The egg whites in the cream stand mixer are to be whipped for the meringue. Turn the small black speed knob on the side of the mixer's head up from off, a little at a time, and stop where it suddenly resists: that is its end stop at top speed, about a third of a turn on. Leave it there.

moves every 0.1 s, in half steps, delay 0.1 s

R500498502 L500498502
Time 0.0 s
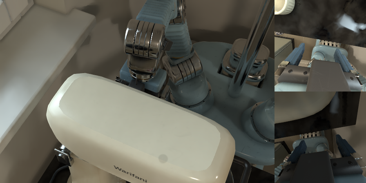C555 R506695374500600500409500541094e524676441 L598696332499600500409499542094e641678385

R500496502
R500494500499498502497
R502494500499496502500
R502492500499494504500
R500488500498492507500
R501484498496490509497
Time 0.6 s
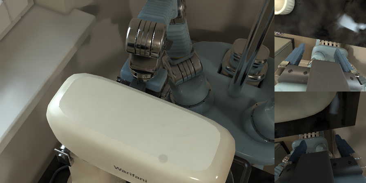C555 R506694373498600499407498538091e524676441 L598696332499600500409499542094e641678385

R501482498497488511500
R501480498495486512500
R500478498495484514500
R500476498495484514496 L500496502
R501474496494482516500
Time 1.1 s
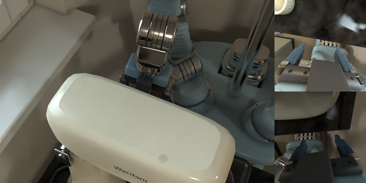C555 R506690372488599494404490526084e525676441 L598696332499600500409499542094e641678385

R503472495494480518500
R503472495492478518500
R502470491492478518497
R502468491493476520500
R504466491493476522500
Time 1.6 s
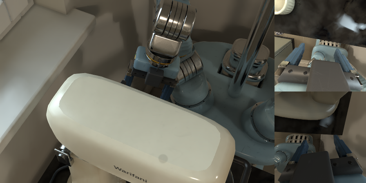C555 R506683370474595484403476509081e527675443 L598695332499600500409499542094e641678385

R504466491491476523500
R502464491491474521497
R502464491491474523500
R502462491491474523500
R503462489491472523500
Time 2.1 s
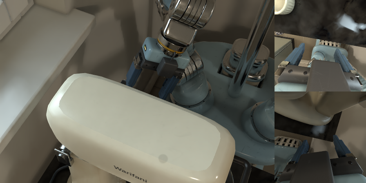C555 R507675367461587470410457490078e528675447 L598695332499600500409499542094e641678385

R503460489491472523497
R503460489492472525500
R504460491491474523500
R504460491491474523500
R506462490491474523496
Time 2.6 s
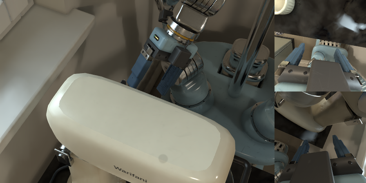C555 R508665364454576454426439473075e527674451 L598696332499600500409499542094e641678385

R508464490491474523500
R506464490491474521500
R506462490491474521500
R506464490493476520497
R506464492493478520500
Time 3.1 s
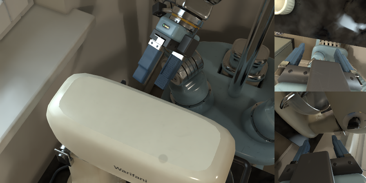C555 R510656361453563438447424463068e525675455 L598695332499600500409499542094e641678385

R507466494492478518500
R507468494492478518500
R507470494494480516497
R507474496493482514500
R507476496493484514500
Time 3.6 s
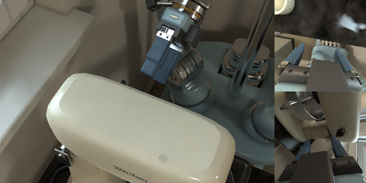C555 R511648359457552426467415460065e523675458 L598695332499600500409499542094e641678385

R505478497495486514500
R503480497497488511497
R503482497496490509500
R503486497496490507500
R504490499497492505500
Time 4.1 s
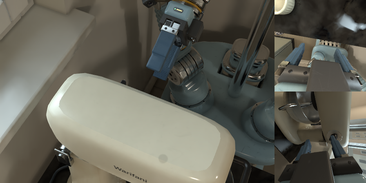C555 R512644358461544419480410460062e522675460 L598695332499600500409499542094e641678385

R502492500
R502492500
R500496502500500500497
R500498502500500500497
hold
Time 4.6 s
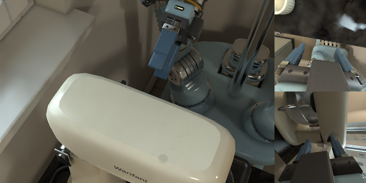C555 R512643358462543418483410460059e522675460 L598696332499600500409499542094e641678385

hold
hold
hold
hold
hold
R501494504
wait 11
Re508498506
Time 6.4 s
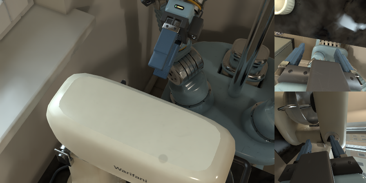C555 R513643358462543418483410460059e522675460 L598695332499600500409499542094e641678385

hold
R505496503
Re510498508
Re514498509
Re517498510
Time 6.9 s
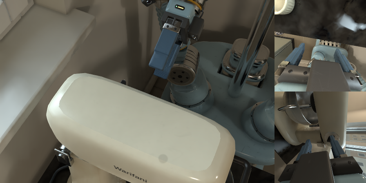C555 R513643358463543418483410460059e524675461 L598695332499600500409499542094e641678385

Re523498509
R499498502500500502500e531496511
Re540494513
hold
hold
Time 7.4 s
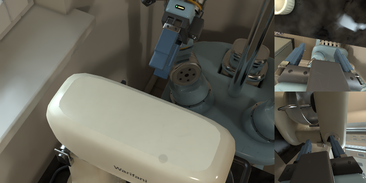C555 R513642358462543418484410460059e531673463 L598695332499600500409499542094e641678385

hold
R500496502500500498500
R500496502497502497500
R500498500497504495500
R500498500496504493497
R500498500495506489500
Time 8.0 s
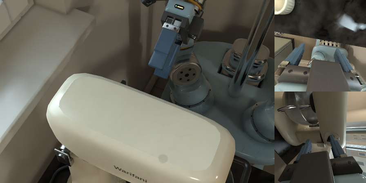C555 R513643357462543418480410462059e532673463 L598695332499600500409499542094e641678385

R498498500492506485500
R498498499490508484500e509500502
R496498499490508484497
R496496499489510482500
R495496497487510481500e514498505
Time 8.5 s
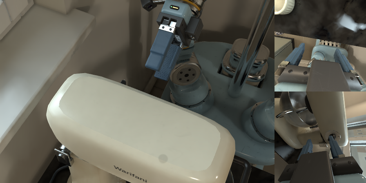C555 R512643357463542417466411470053e533673463 L598696332499600500409499542094e641678385

R495496497483512480500e525498510
R493496498482512478500e530498513
R493494498480512476500e533498510
R491494498480512478497
R496496501488508486500e522500505
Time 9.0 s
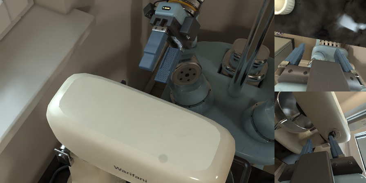C555 R510642355461536415446416489053e540673466 L598695332499600500409499542094e641678385

hold
hold
hold
hold
hold
R496496499489504488500e513502503
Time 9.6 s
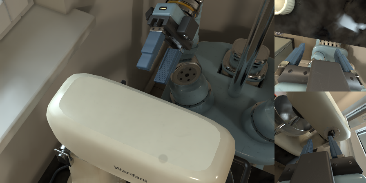C555 R510642355461535415443418493050e542673466 L598695332499600500409499542094e641678385

R491494498480508478497e528502506
R489494498475510475500e536502506
R489494498475512475500e538502505
R489496498475510473500e539502501
R489494497475510473500e537502499
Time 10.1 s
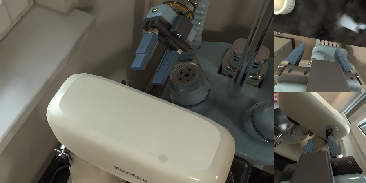C555 R507641354460526412427433513047e550673467 L598695332499600500409499542094e641678385

R489494498475508473500e534502498
R489494498475508473497e533504498
R490496500475506475500e525504500
R491494498476506477500e515504503
R489494498476506477500
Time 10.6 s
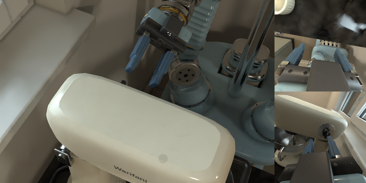C555 R504640353459516410415457531044e557674467 L598696332499600500409499542094e641678385

R489494498478504477497
R490494500478502479500
R492494500478502479500
R493496498481502480500
R492496500483502481500
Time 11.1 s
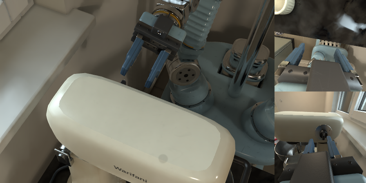C555 R501640352459506409410481539041e559674468 L598695332499600500409499542094e641678385

R492496500484502485500
R494496501487502489496
R498496500489500490500
R498496500492500492500
R498496500492500494500
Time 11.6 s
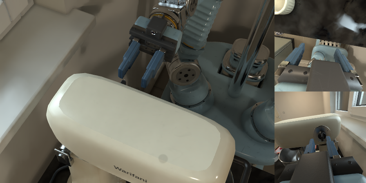C555 R500639352459501409409496541037e559675468 L598695332499600500409499542094e641678385

R499496502495500495500
hold
hold
hold
R498498500500500500497
hold
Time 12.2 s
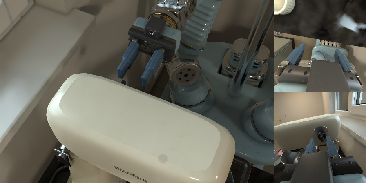C555 R499639352459500409409499541034e559675468 L598695332499600500409499542094e641678385

R498498499
R495500497
R492500494500500500495
R492500492
R492498492
